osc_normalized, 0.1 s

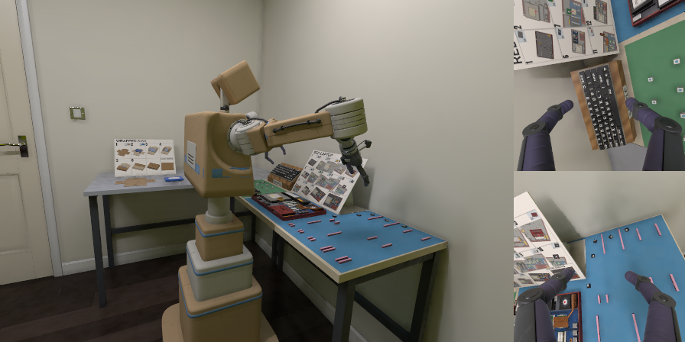R 489 -319 213, 62 16 -77, -15 -93 -32, 78, tips 0 -48 146, 0 47 147. L 488 317 207, 62 -16 -77, -74 20 -64, 79, tips 0 48 146, 0 -48 147. Base. Camera -288 -981 400, 43 88 -19, 90 -43 4

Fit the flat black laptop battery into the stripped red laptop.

done
